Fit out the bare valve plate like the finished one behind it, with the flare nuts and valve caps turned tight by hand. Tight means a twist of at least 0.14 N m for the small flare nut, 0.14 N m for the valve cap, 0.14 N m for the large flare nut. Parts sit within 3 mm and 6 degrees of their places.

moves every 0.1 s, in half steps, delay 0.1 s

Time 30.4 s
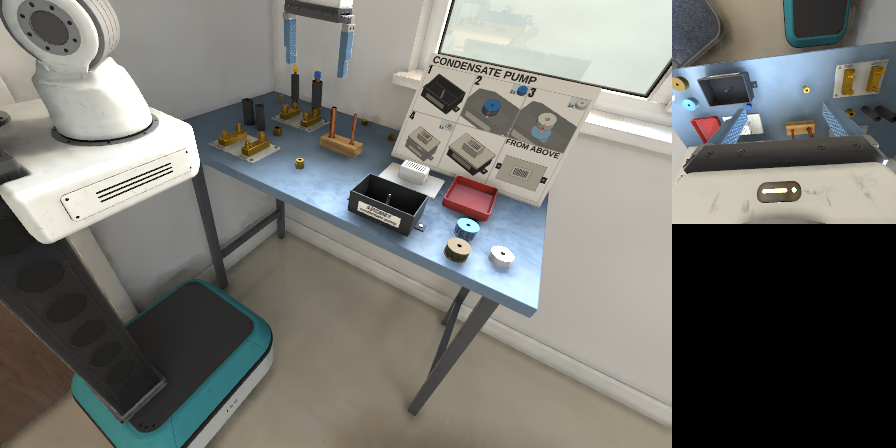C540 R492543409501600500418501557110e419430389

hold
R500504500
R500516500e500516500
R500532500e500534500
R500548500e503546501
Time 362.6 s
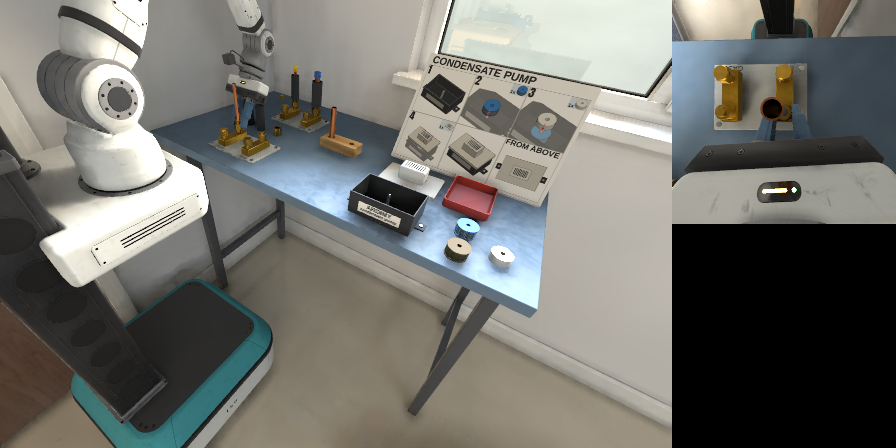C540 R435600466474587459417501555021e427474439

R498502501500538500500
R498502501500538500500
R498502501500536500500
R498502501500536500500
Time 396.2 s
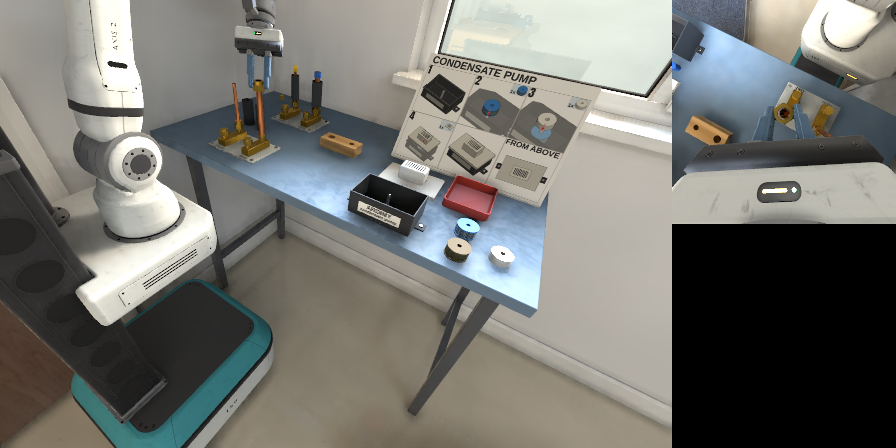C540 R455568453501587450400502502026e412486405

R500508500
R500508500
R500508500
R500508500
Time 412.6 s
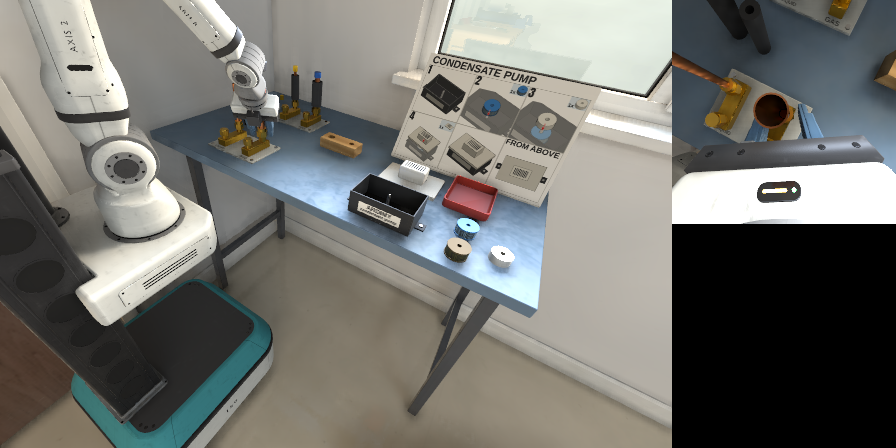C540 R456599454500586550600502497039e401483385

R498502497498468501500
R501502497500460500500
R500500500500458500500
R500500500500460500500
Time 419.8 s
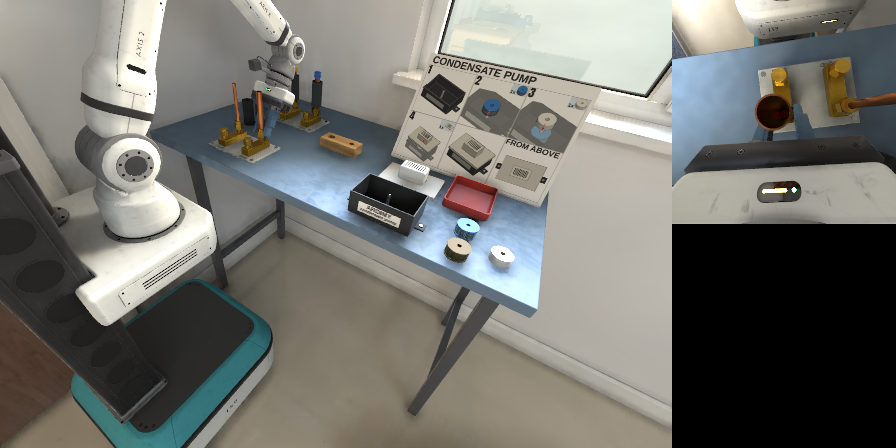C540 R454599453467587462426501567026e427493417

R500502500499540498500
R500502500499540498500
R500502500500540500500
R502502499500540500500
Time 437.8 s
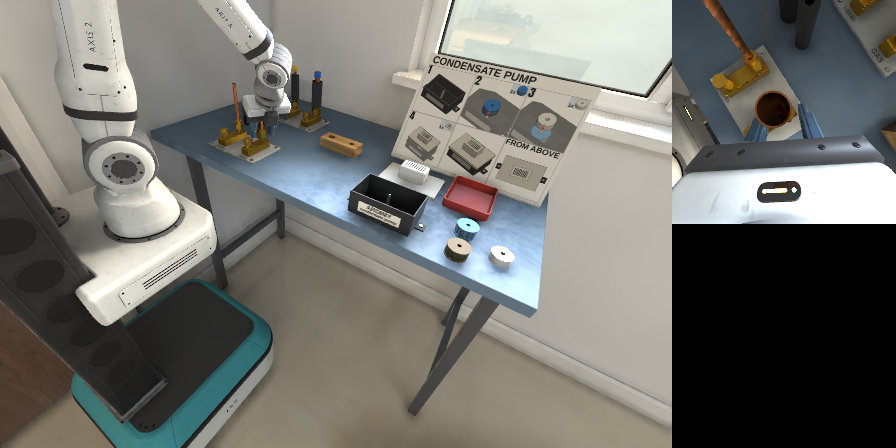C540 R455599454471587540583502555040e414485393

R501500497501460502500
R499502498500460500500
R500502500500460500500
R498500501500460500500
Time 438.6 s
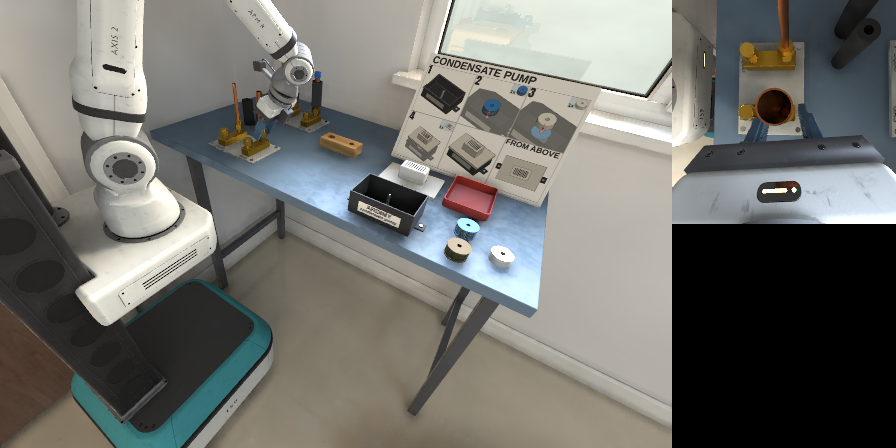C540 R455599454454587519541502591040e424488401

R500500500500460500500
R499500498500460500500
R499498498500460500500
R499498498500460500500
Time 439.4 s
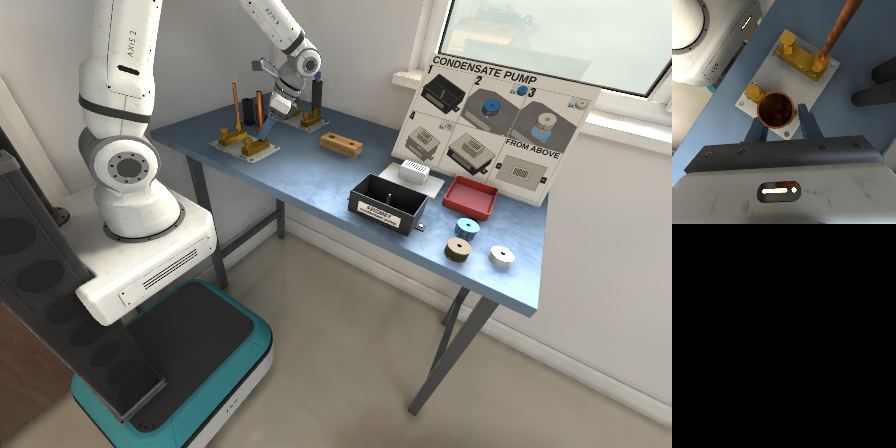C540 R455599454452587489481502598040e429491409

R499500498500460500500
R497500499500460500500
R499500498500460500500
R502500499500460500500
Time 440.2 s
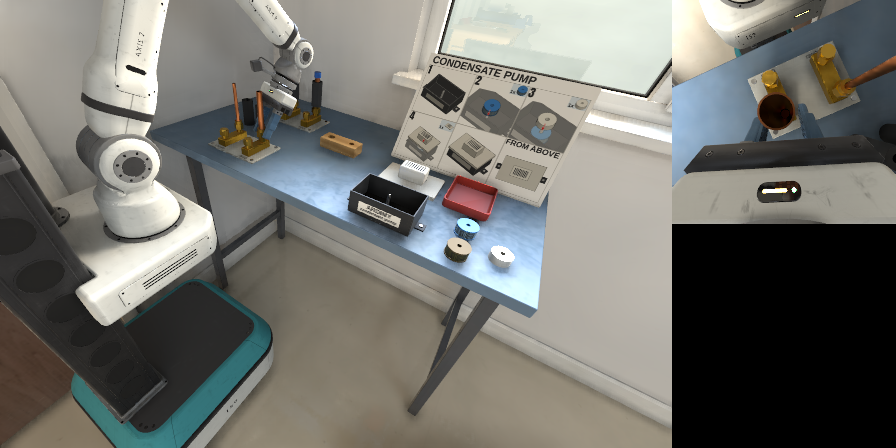C540 R455599453464587466433502575040e428493416

R500498500500460500500
R500498500500460500500
R500500500500460500500
R502500499500460500500
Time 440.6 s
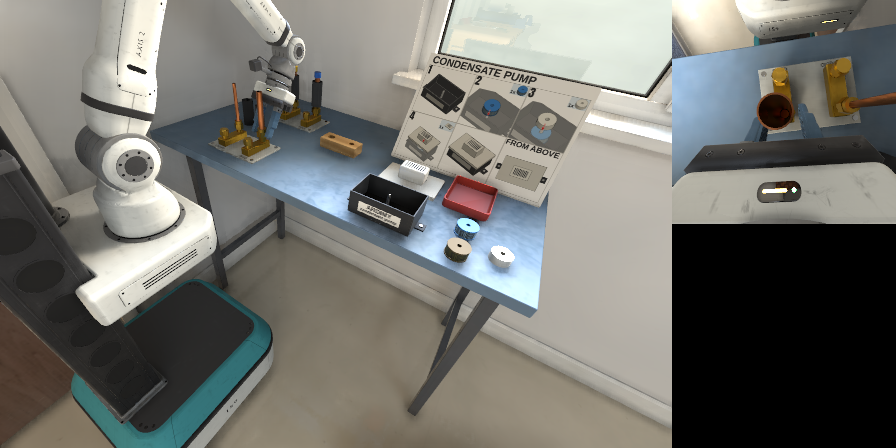C540 R454599453475587457415501553040e425493418

R500500500499460498500
R500500500499460498500
R500500500500460500500
R502500499500460500500
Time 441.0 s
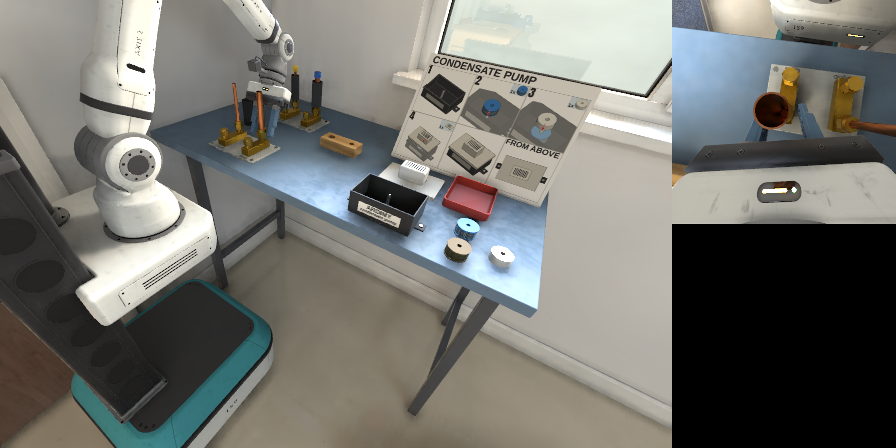C540 R454599453488587452404502526040e422492418

R502500499500462500500
R502500499500464500500
R502500499500476500500
hold
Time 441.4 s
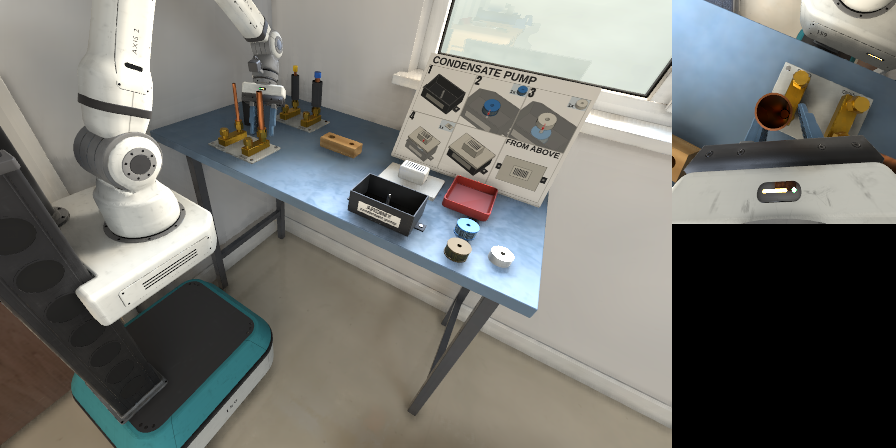C540 R455599452501587450400502502040e419491418

hold
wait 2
R498498501500500500496
hold
hold
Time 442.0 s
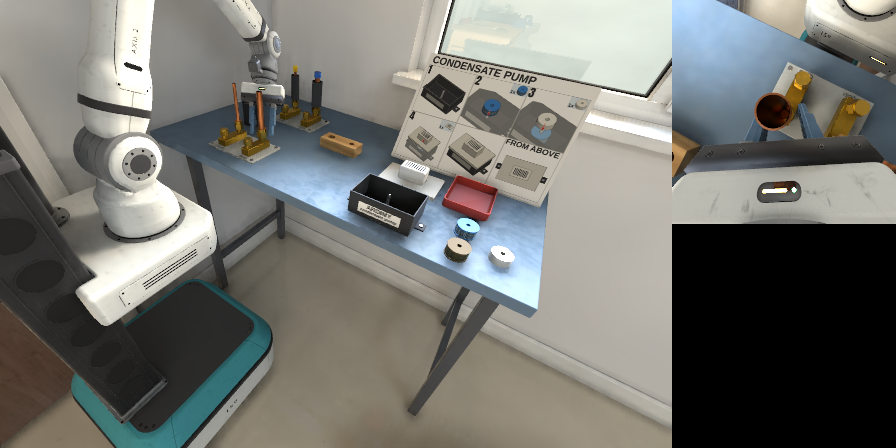C540 R455599453501587450400502502036e419491418

R500498500500500500496
hold
R500500500500500500496
hold
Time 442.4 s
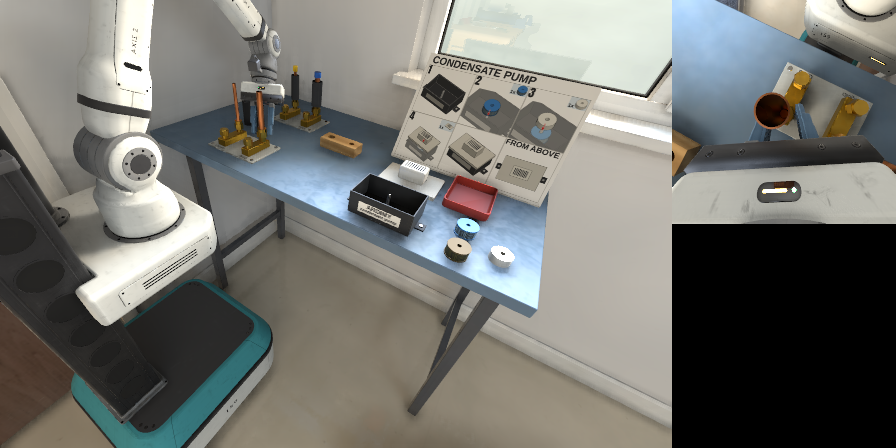C540 R455599453501587450400502502028e419491418

R499500498500500500496
hold
hold
R499500498500500500496
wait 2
R499500498500510500500
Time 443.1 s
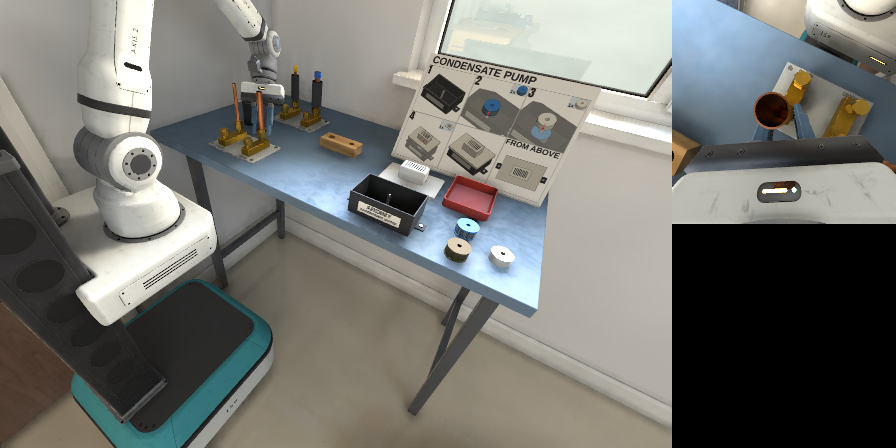C540 R455599453501587450400502502026e419491418

R499500498500524500500
R499500498500536500500
R499502498500540500500
R497502499500540500500
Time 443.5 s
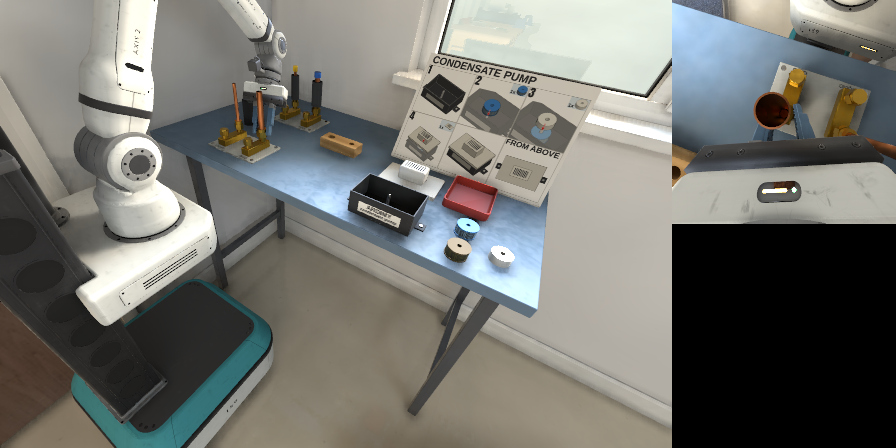C540 R454599453490587451403502523026e422492418

R499502498500540500500
R499502498500540500500
R499502498500540500500
R499502498500540500500
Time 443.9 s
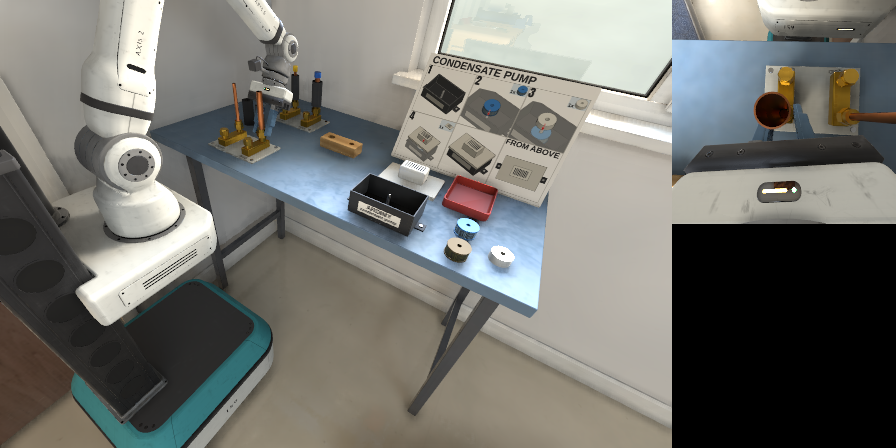C540 R454599453477587456413502550026e425493418

R499502498500540500500
R499502498500540500500
R499502498500540500500
R499502498500540500500
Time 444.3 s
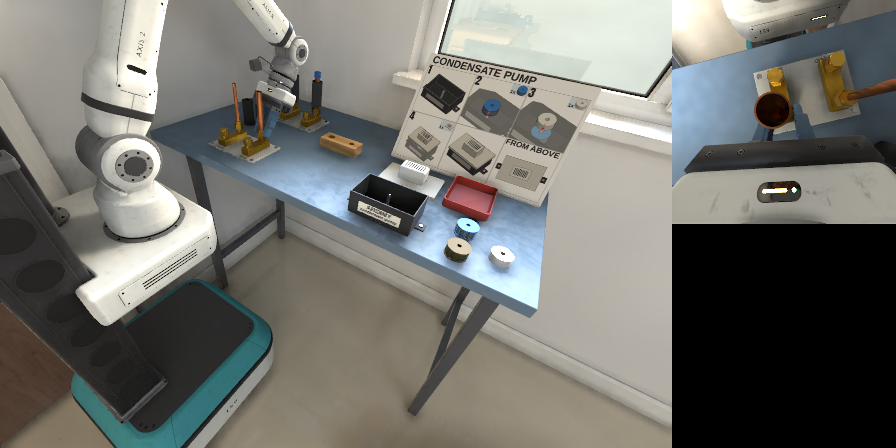C540 R454599453465587465431502572026e427493416

R499502498500540500500
R499502498500540500500
R499502498499540498500
R499500498499540498500
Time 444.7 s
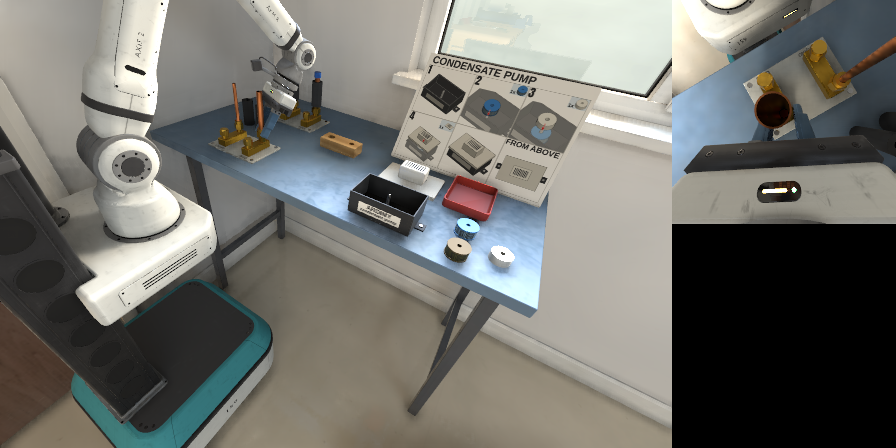C540 R454599454457587476454502589026e429492413

R499502498500540500500
R499502498500540500500
R499502498500540500500
R499502498498540501500
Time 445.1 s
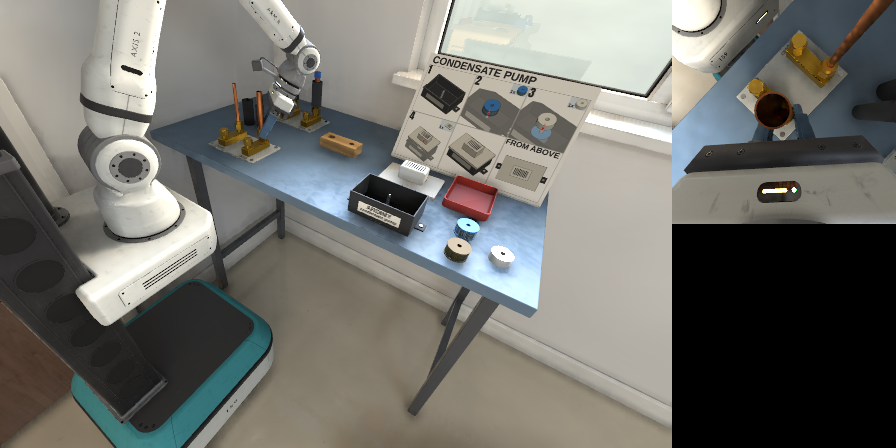C540 R454599454451587491485501599026e429491410

R499502498497540499500
R499502498497540499500
R499502498500540500500
R499502498500540500500
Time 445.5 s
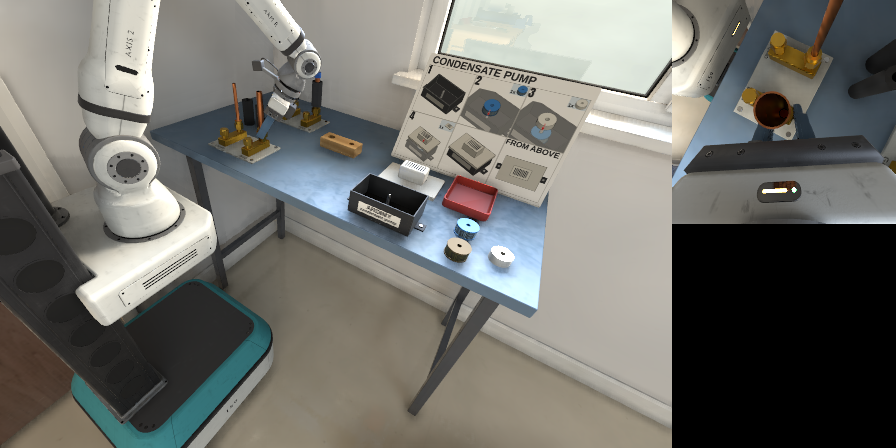C540 R455599454450587504510501600026e427490406

R499502498498540501500
R499502498497540499500
R499502498497540499500
R501502497498540501500
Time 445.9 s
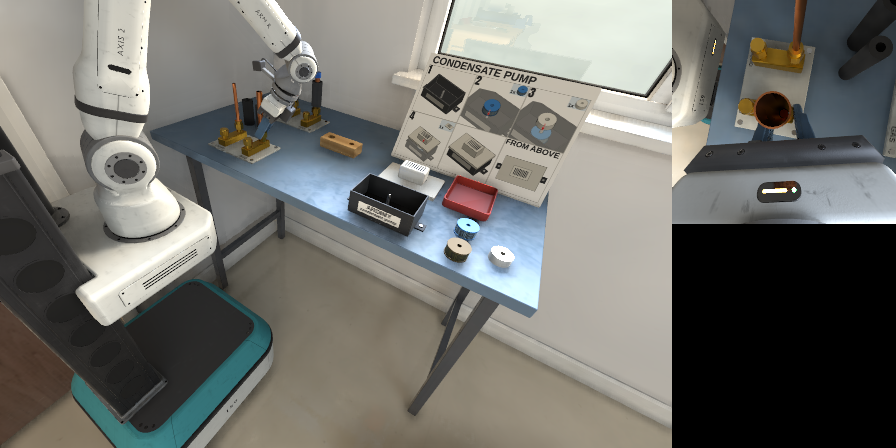C540 R455599454453587517537501593026e424488402

R501502497498538501500
R501502497498538501500
R499502498497540499500
R501502497497540499500
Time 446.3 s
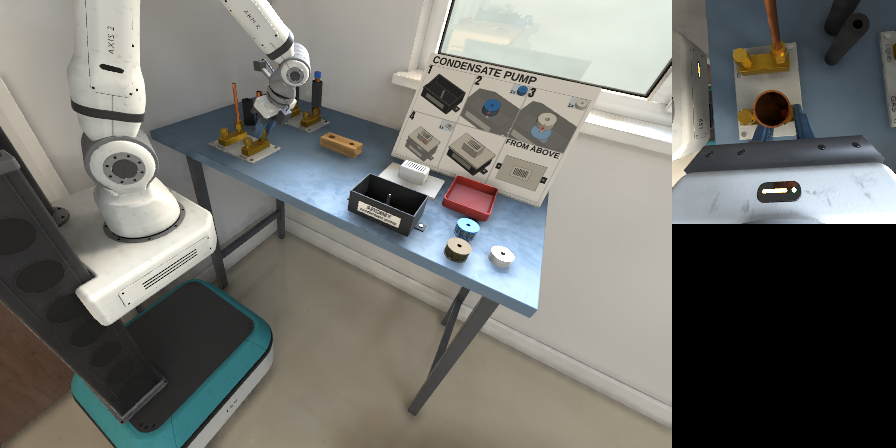C540 R455599454460587530562502579026e420486397

R501502497498540501500
R501502497498540501500
R501502497497540499500
R501502497497540499500
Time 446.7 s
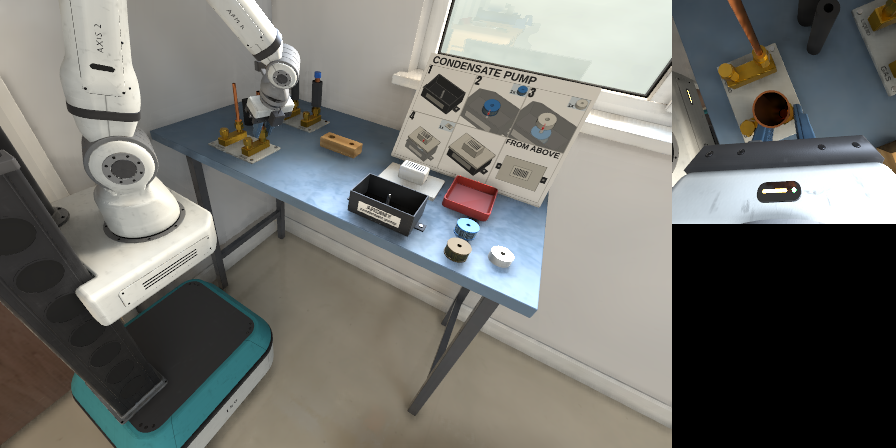C540 R455599454471587541583502555026e415485394

R501502497498540501500
R501502497498540501500
R501502497498540501500
R501502497498540501500
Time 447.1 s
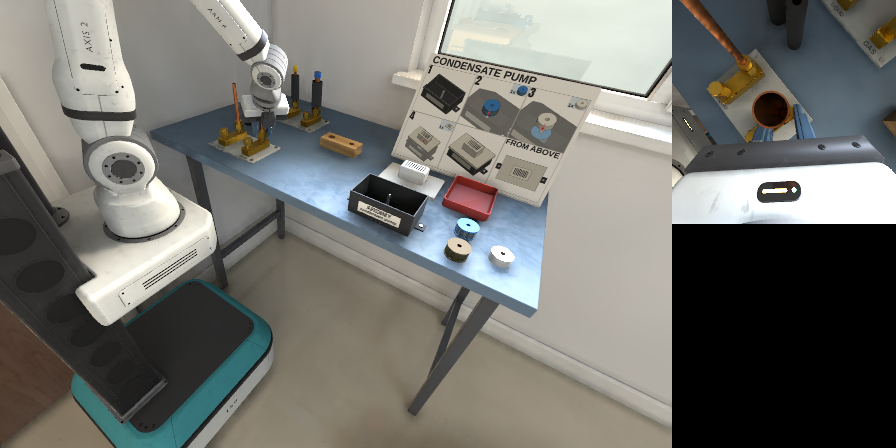C540 R456599454482586547594502533026e409484390

R501502497498540501500
R501502497498540501500
R501502497498540501500
R501502497498532501500
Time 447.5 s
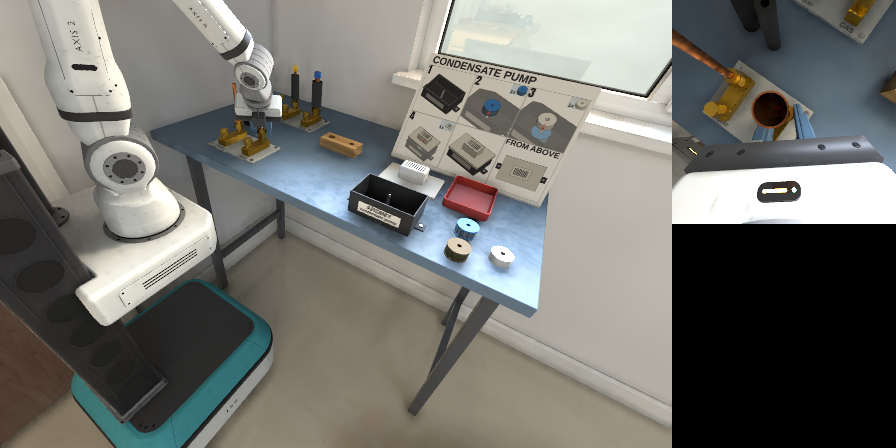C540 R456599454496586550600502505026e403483386

hold
hold
hold
R500500500500500500500
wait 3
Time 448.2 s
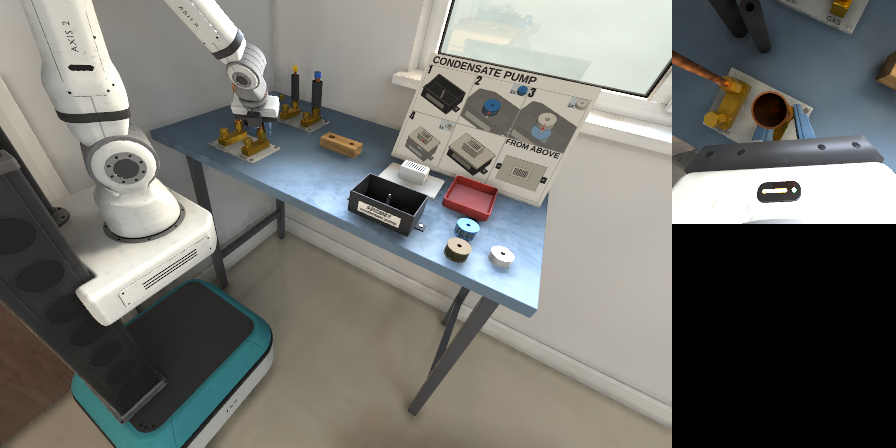C540 R456599454499587550600502498026e402483385

R500500500500500500514
hold
hold
hold
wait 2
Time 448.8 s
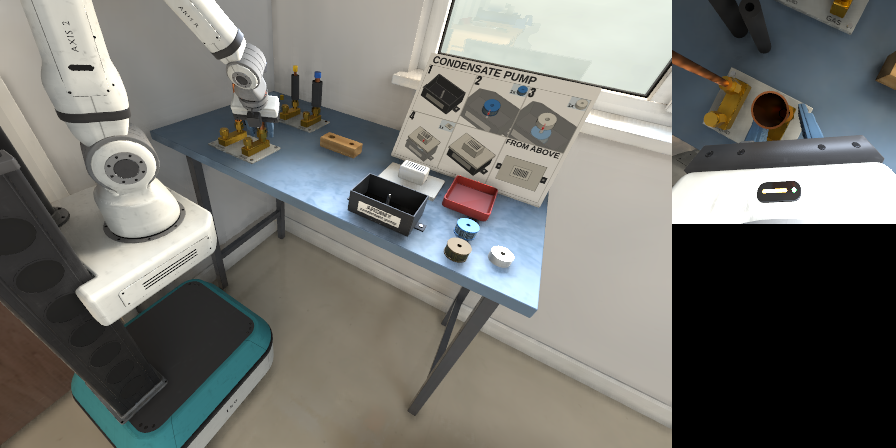C540 R456599454499587550600502498040e402483385

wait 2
R499500498498484501500
R498502497498468501500
R498502497500462500500
R499502498500460500500
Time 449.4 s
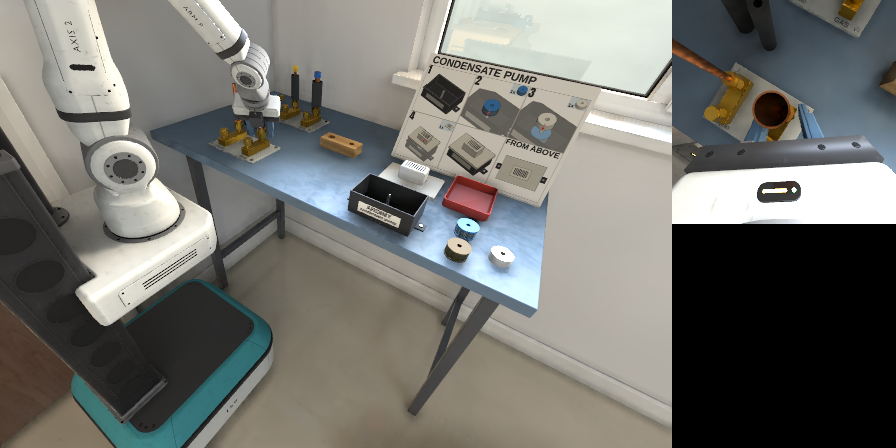C540 R456600454492587549599502512040e405483387

R497500499500460500500
R500500500500460500500
R499500498500460500500
R499500498500460500500
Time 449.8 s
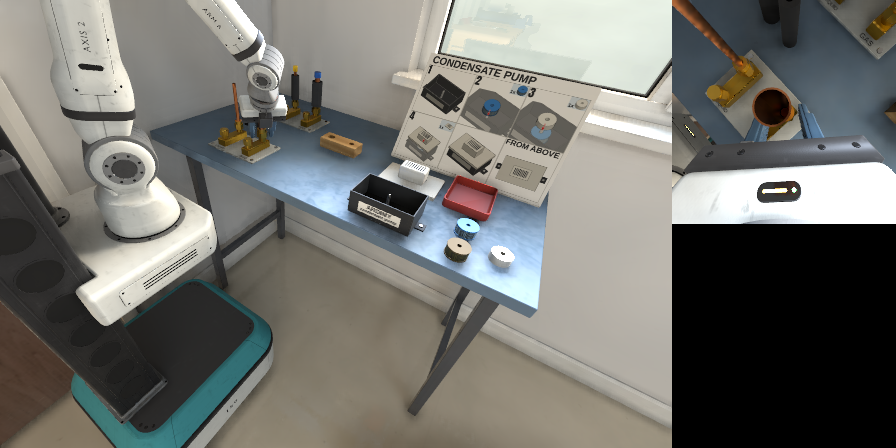C540 R455600454479587545592502540040e411484391

R498500501500460500500
R498498501500460500500
R498500501500460500500
R499500498500462500500
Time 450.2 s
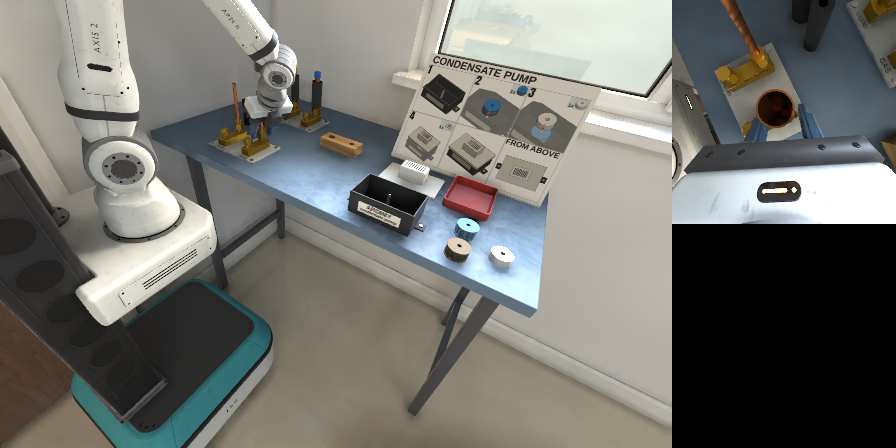C540 R455599454467587537577502564040e417485395

R499500498500462500500
R499500498500460500500
R500500500500460500500
R500498500500460500500
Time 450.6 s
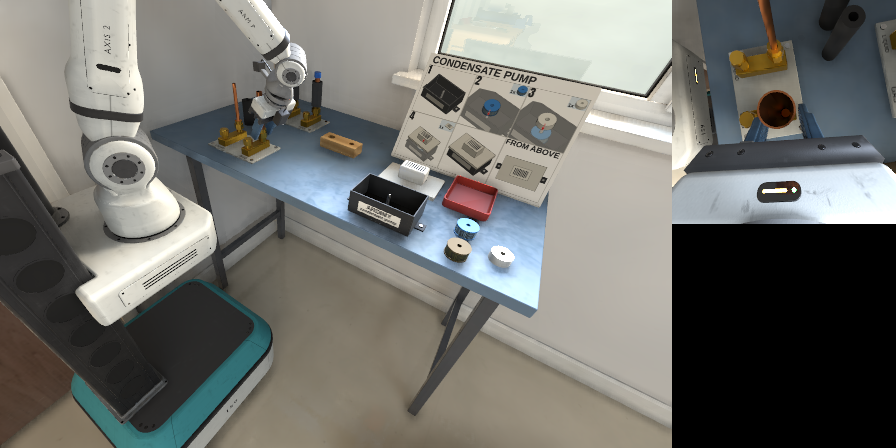C540 R455600454458587526556502583040e422487399

R499498498500460500500
R499500498500460500500
R502502499500460500500
R502502499500460500500
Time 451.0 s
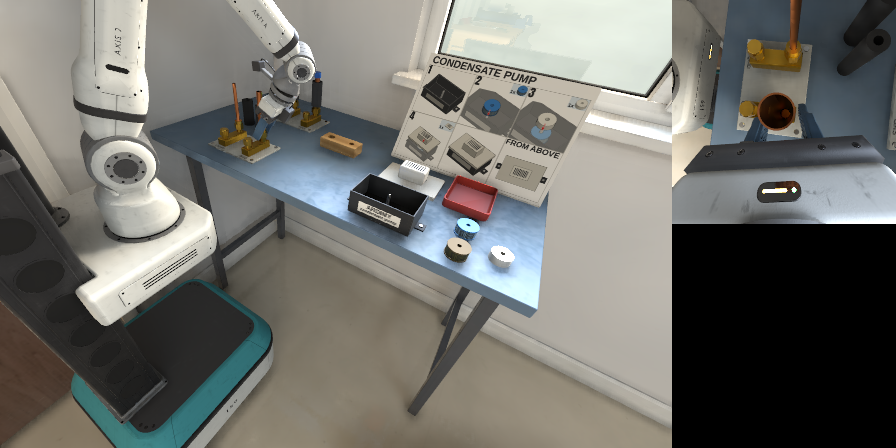C540 R455599454452587513530502595040e426489403

R500500500500462500500
R499500498500462500500
R499500498498460501500
R502500499498460501500
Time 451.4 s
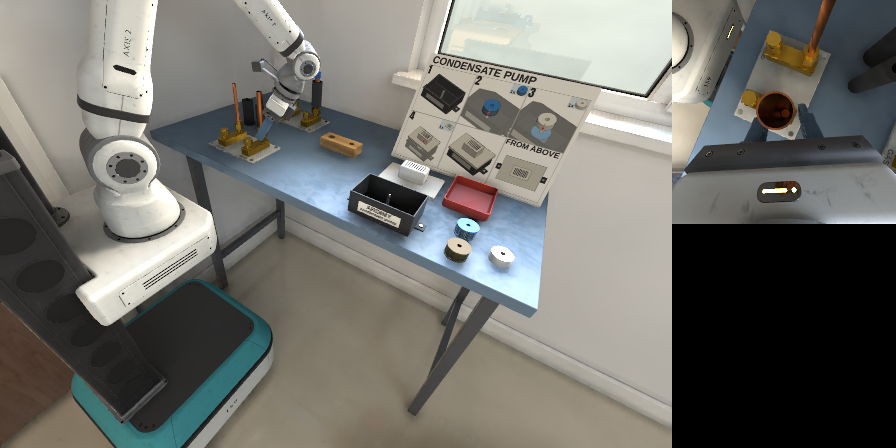C540 R454600454451587500502502600040e428490407

R501500497500460500500
R499498498500460500500
R500498500500460500500
R501500502500460500500
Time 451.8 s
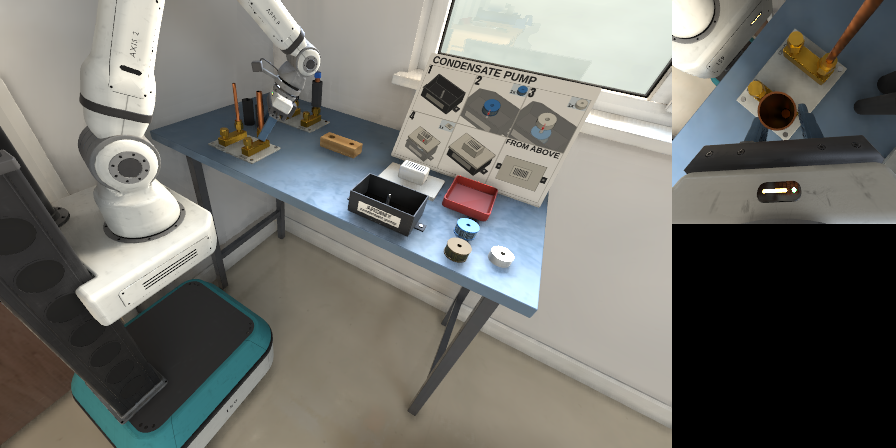C540 R454599453453587485474502596040e429492411

R500500500500462500500
R500500500500462500500
R500500500500460500500
R499500498500460500500
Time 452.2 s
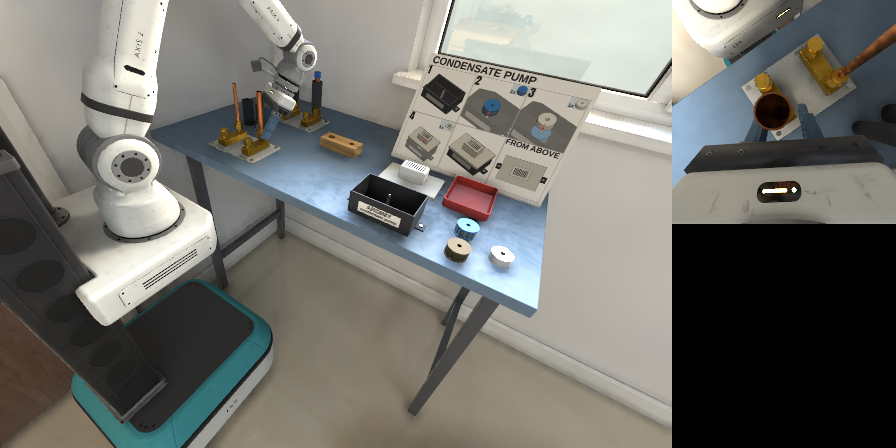C540 R454600453460587471445502583040e428492415

R499500498500460500500
R501500497500460500500
R502500499500460500500
R500498500500460500500
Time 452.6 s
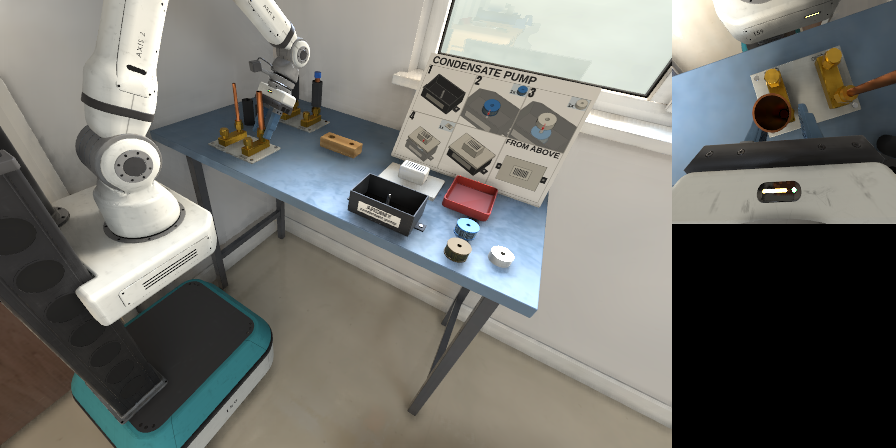C540 R454600453469587461423502564040e427493417

R501498502500460500500
R502500499500460500500
R502500499500462500500
R502500499500462500500
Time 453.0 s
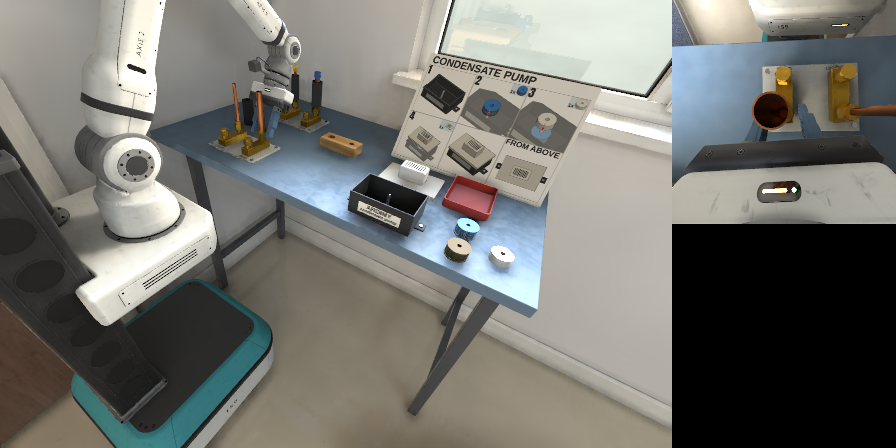C540 R454600453480587455410502543040e424492418

R500500500500460500500
R500500500500460500500
R500500500500460500500
R502500499500464500500
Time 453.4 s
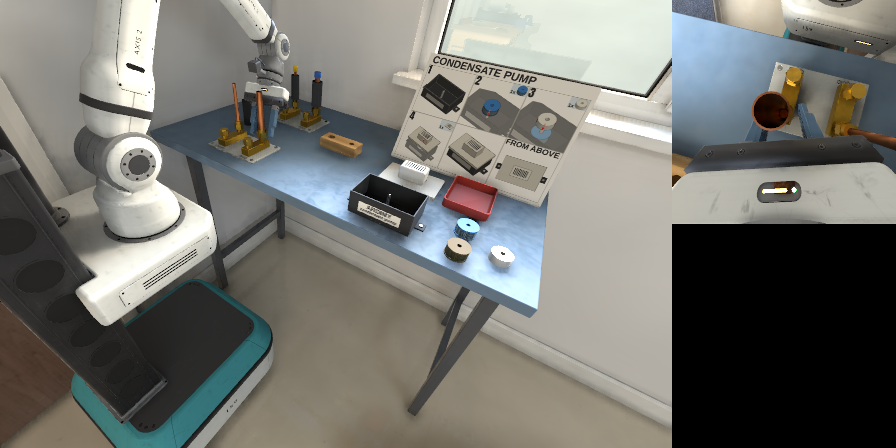C540 R454600453493587451401502516040e421492418

R500500500500476500500
R500500500
hold
hold
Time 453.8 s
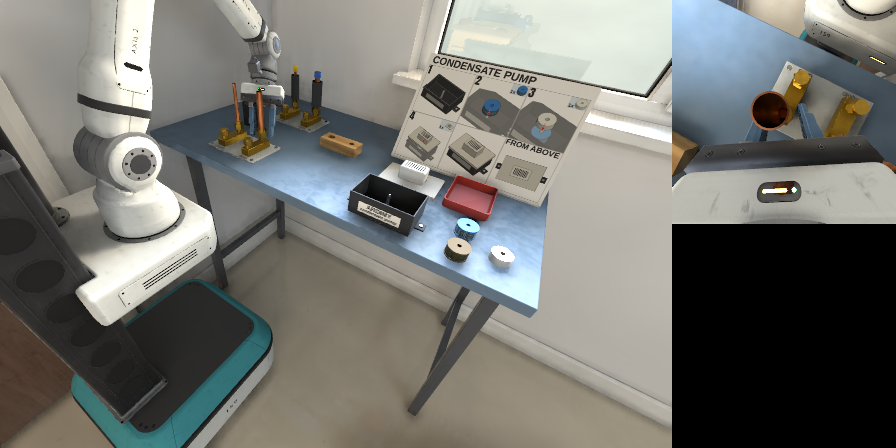C540 R454600453500587450400502502040e419491418

R500498500
R500496500500500500496
hold
R499498498500500500496
